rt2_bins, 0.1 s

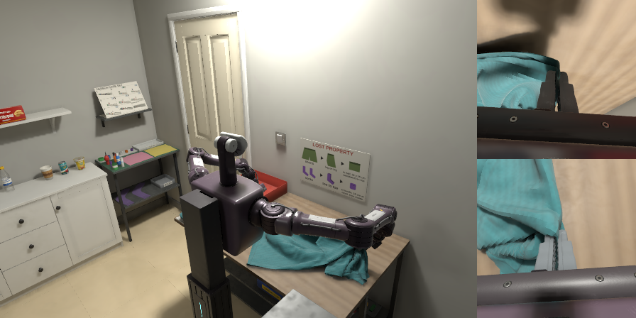R 508 -383 105, 11 51 -85, 99 -10 7, 3. L 513 218 105, 11 -51 -86, 99 8 8, 3. Base. Camera -697 -884 1100, 63 68 -39, 71 -70 -7

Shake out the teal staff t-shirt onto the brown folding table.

0 139 129 125 126 125 129 255 139 128 125 130 125 127 243 128 128 128
